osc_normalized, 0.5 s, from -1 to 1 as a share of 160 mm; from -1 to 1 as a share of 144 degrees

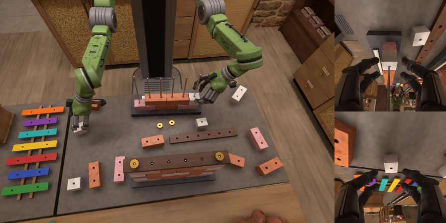R 649 -342 89, 19 -47 -86, 94 33 2, 53, tips 19 -34 147, 18 35 147, -18 34 146, -18 -34 147. L 563 191 130, 1 -54 -84, 100 0 1, 49, tips 19 32 147, 18 -32 146, -18 -32 146, -18 33 147. Base. Camera 995 10 782, -48 5 -88, 5 100 2

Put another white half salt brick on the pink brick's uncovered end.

[0.040, -0.054, -0.069, -0.017, 0.006, 0.004, 0.17, 0.000, 0.000, 0.000, 0.000, 0.000, 0.000, 0.000, 0.000, 0.000, 0.000, 0.000, 0.000, 0.000, 0.000, 0.000, 0.000, 0.000, 0.000, 0.23, 0.000, 0.000, 0.000, 0.000, 0.000, 0.000, 0.000, 0.000, 0.000, 0.000, 0.000, 0.000, 0.000, 0.000, 0.000]
